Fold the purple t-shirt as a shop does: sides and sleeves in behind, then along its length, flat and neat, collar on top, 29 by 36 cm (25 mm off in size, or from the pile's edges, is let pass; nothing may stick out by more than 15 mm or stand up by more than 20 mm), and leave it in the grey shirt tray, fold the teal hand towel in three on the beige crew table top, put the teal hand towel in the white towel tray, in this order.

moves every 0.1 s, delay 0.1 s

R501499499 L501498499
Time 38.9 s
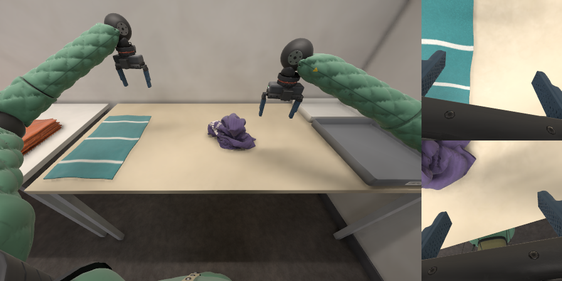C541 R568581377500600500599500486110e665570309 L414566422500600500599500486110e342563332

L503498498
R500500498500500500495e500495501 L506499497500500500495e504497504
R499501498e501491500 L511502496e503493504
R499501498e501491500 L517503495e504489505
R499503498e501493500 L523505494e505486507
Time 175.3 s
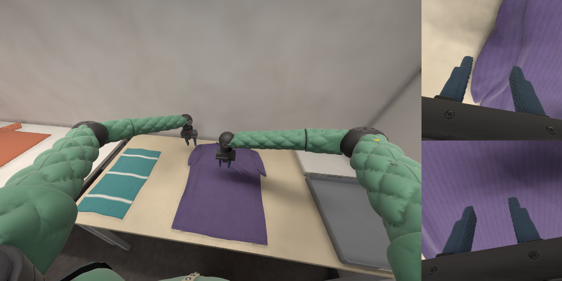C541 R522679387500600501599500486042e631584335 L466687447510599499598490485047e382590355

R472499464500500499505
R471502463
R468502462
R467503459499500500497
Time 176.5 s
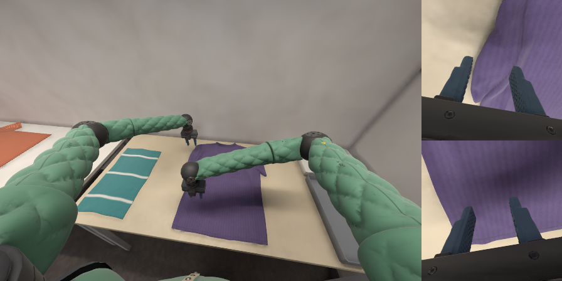C541 R481684341504600500599496486044e600597345 L467687447510599499598490485047e383590355

R468506465500500499500
R471506468500500499500
R472506469
R476505473
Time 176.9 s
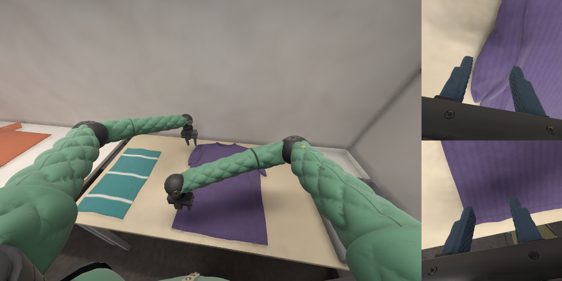C541 R467687327505600500599495486044e585604347 L467687447510599499598490485047e383590356

R479503476500500499500
R483503480
R485502484
R490501489
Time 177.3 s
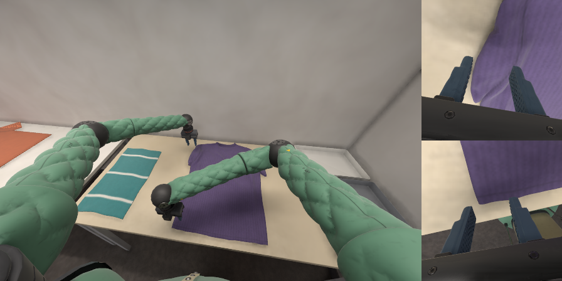C541 R458689317506600499599494486044e573608347 L467687447510599499598490485047e383590356

R494500492
R498500495
hold
hold
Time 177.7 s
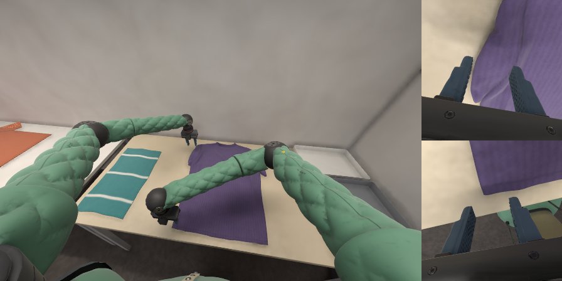C541 R455690314506600499599494486044e570610347 L467687447510599499598490485047e383590356

hold
hold
hold
R502499499
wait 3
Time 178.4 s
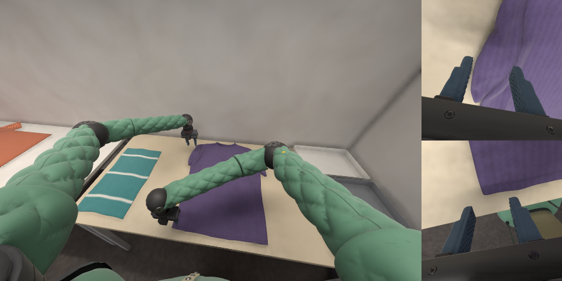C541 R455690314506600499599494486044e570610346 L467687447510599499598490485047e383590356

R501503499 L501503499
R500508500 L501508499
R500512500 L501513499
R500514500 L501515500500500500503
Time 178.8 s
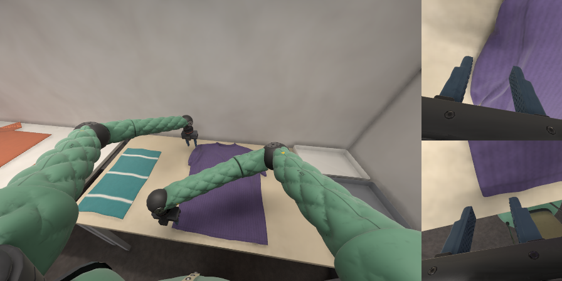C541 R455692314506600499599494486044e570611346 L467689447510599499598490485047e384591356

R500516500 L502518499
R500517500500500500503 L502519499500500500495
R500517500 L502520499
R501518500 L502520499e519513505
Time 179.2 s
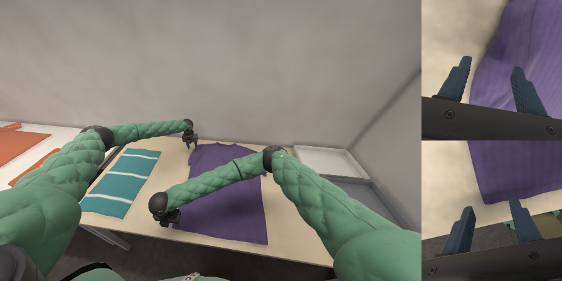C541 R454700315506600499599494486046e569614345 L468698447510599498598490485050e387596356

R500517500500500501496 L502519499500500500504e519513504
R500515501500500501495 L502516500
R501512501501500500500 L502515499
R501509499 L501510499
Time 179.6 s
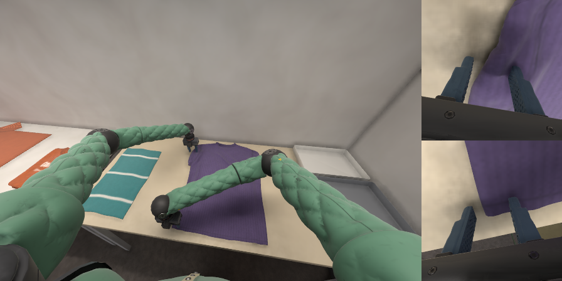C541 R454707316506600499599494486042e569617343 L468706448511599498598489485044e390600356

R500505498 L500505499
hold
hold
hold
hold
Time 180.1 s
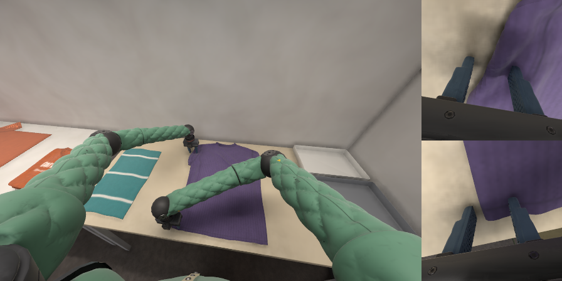C541 R454709316506600500599494486042e568619343 L468708448510599498598489485045e391601356

hold
R502500499500500500493 L502499498500500500492
R504500499500500500487 L504499498500500500485
R505500498 L506499498
R506499498500500500486 L505498498500500501490
R505499498 L505498498501500501490
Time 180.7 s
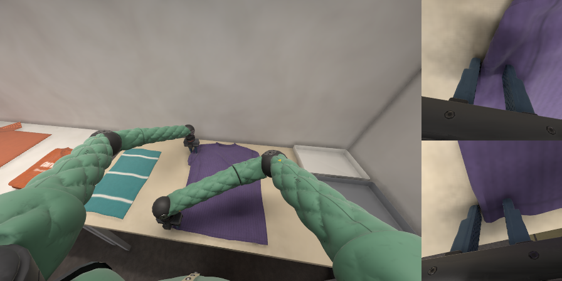C541 R455709316506600500599494486028e569618343 L469708448511599498598489485029e392602356

R504500499500500500490 L504499498501500500493
R504499498500500500490 L505499498500500500500
R504500498500500500497 L504499498500500500495
R505500498 L505498498
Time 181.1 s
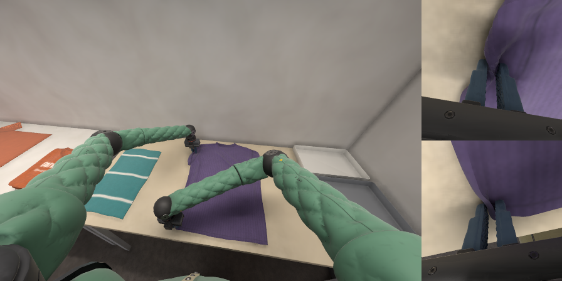C541 R457709315506600500599494486011e570618343 L471708448510599499598490485013e392602357

R505499498500500500495 L505499498
R505499498 L506498498
R504500499 L505498498500500500495
R503500499
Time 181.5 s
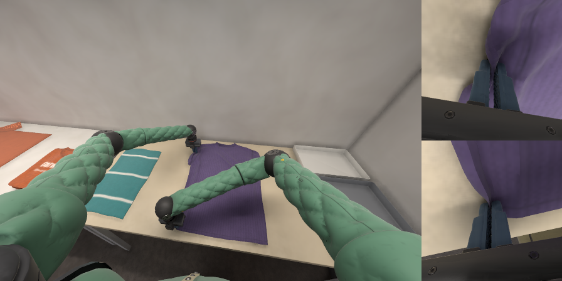C541 R458709315506600499599494486003e572618343 L472708447510599499598490485007e393602357

L502499499
hold
hold
R501497499 L501496498500500501500
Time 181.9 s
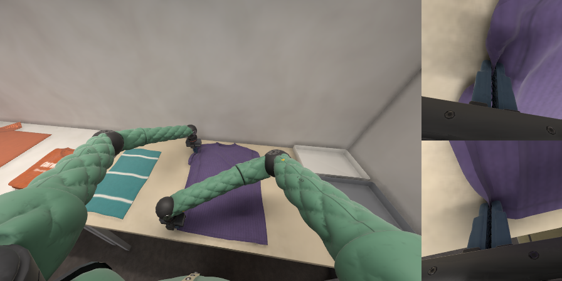C541 R459709315506600499599494486003e572618343 L473708447510599499598489485004e394602357

R502495499500500501500 L502493499500500502500
R502492499 L503489499501500503500
R503488498500500502500 L504486499501500503500
R503486498501500502500 L505483499501500504500e512493507
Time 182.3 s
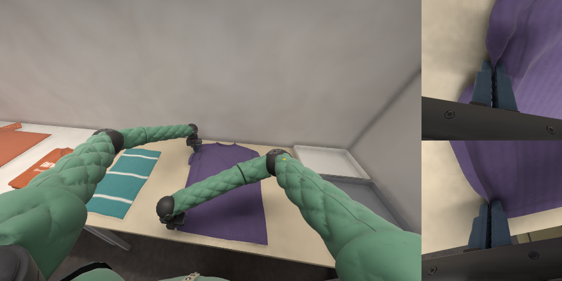C541 R459707315505600499599495486003e573617343 L474706447508600499599492485004e394601357

R504486498501500503500 L505481499500500504500e514492509
R504486498501500503500 L506482499500500505500
R504488498500500503500 L506485498500500505500
R505490498500500503500 L508487498501500505500
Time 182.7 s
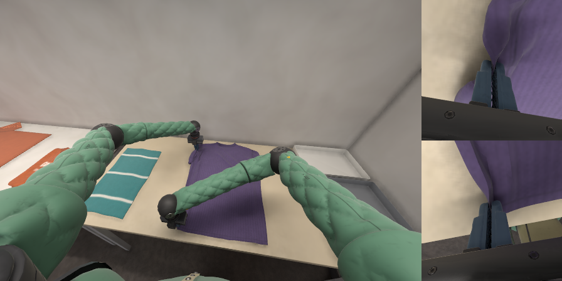C541 R460701314501600500599499486003e577615344 L476699447502600500599498485004e395596360

R507491497500499504500 L508489498501500505500
R508491497501499505500 L511489498501500505500
R510491497501500505500 L513489498501500505500
R511492497501500505500 L514490497501500505500
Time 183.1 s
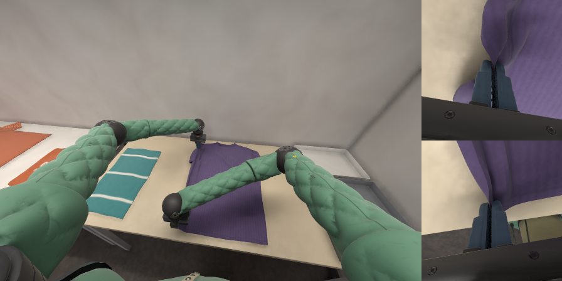C541 R463698314495600501599505487003e583614343 L479695447495600501599505485004e398593361

R511492497501500505500 L513491497501500505500
R511493498501500505500 L513491497501500505500
R510494497500500505500 L512492497500500505500
R508496498500500504500 L509494498
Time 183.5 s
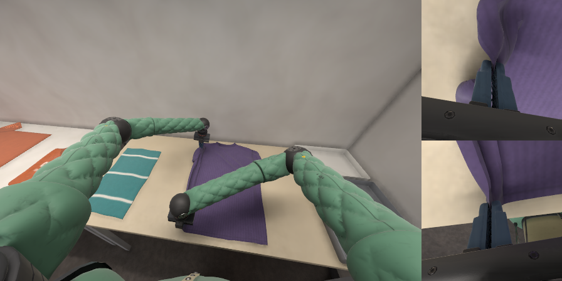C541 R467695313488599502598512487003e591613342 L484692446488599502598512485004e403591364

R505497498 L506496498500500502500
L503497498
hold
hold
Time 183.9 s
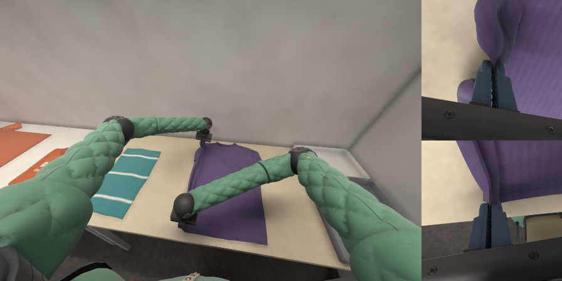C541 R468694313486599502598515487003e594613341 L486691446486599502598515486004e405590365

hold
hold
hold
hold
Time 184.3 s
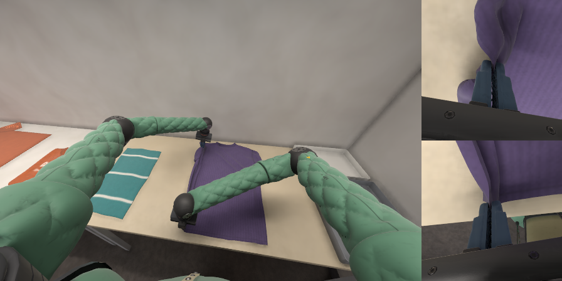C541 R469694313486599502598515487003e595613341 L486691446486599502598514485004e406590365

L502498498
hold
hold
hold
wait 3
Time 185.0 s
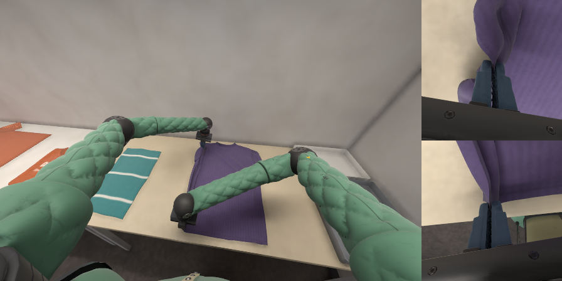C541 R469694313486599502598515487003e595613341 L486691446486599502598514485004e406590365

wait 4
R503499498500500501500 L503499499501500501500
R505499498501500502500 L505499499501500502500e517502504
R508500497501500504500 L510499498501500504500
R511500496501500505500 L513499498501500505500
R514501496501500506500 L517500497501500506500
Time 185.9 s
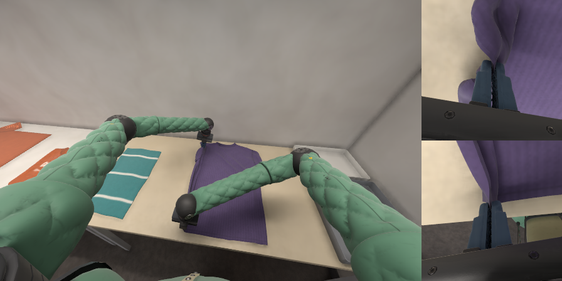C541 R470695313483599503598517487003e598613340 L488692446483599503597517486004e409589366

R514501496501500507500 L517500497501500507500
R515501496501500507500 L518501496501500508500
R515501496501500507500 L519501496501500508500
R514502497501500507500 L519501497501500507500
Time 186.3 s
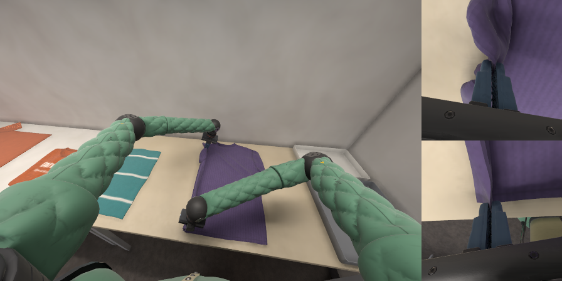C541 R476696311474597504596526487003e609615335 L495693445474596504595526486004e418590368

R514502496501500507500 L517502497501500506500e536506503
R513503496501500506500 L515504497501500506500e534506501
R513504497501500505500 L516504496501500506500e537510501
R512506497500500505500 L516506496501500506500e537512499
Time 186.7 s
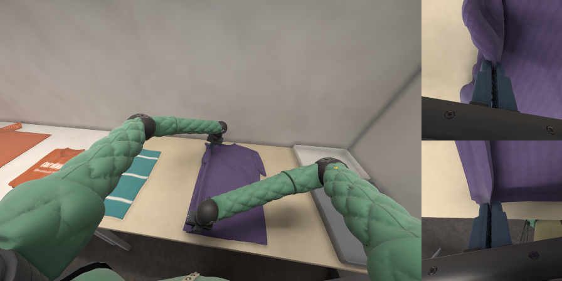C541 R481697310465594505593535487003e619617329 L501694444466594505593535486004e428590369

R513508497500500506500 L516509496501500505500e537513498
R513509497501500506500 L516510496501500505500
R512509497501500505500 L515510496501500505500
R510508498501500504500 L514509496501500505500
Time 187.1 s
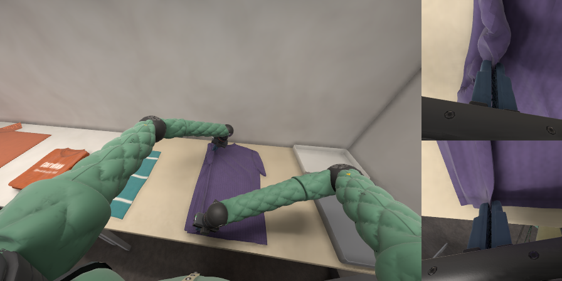C541 R486700310458591506590542488003e628619322 L508698443458591506590542487004e439593369

R508507498501500504500 L510508497501500504500
R506505498 L507505498
R503504498500500502500 L504503498501501501500
L501501499
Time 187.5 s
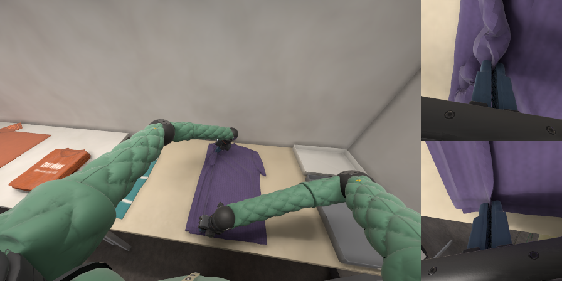C541 R489703309453588507587547488003e634620317 L512702442453588507587547487004e447596368

L499499499500500501500
hold
hold
R500499499
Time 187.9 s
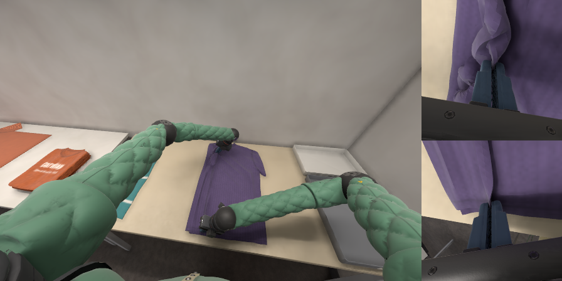C541 R490704309452588507587548488003e635621316 L513703442452588507587548487004e449597368

hold
R499499499 L498499499
R498499499 L497499499
hold
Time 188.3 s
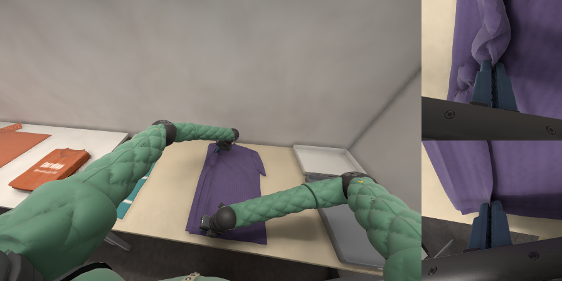C541 R490704309452588507587548488003e635621316 L513703442452588507587548487004e449597368

R498499499
hold
hold
hold
